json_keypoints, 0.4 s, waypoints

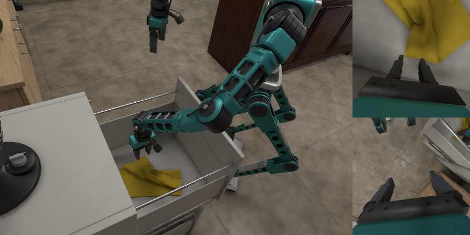R 469 62 750, 0 0 -100, 0 100 0, 94. L 403 392 428, 0 0 -100, 63 78 0, 41. Camera 195 942 1326, 11 -66 -74, -95 -28 11
{"right": {"points": [468.7, 62.5, 870.1, 468.6, 5.5, 750.1, 468.6, 119.5, 750.1]}, "left": {"points": [402.7, 392.3, 548.1, 421.8, 415.7, 428.0, 383.3, 368.2, 428.1]}}

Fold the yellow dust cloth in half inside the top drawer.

{"left": {"points": [400.8, 388.9, 505.9, 419.3, 413.8, 386.0, 383.3, 364.5, 385.8]}}
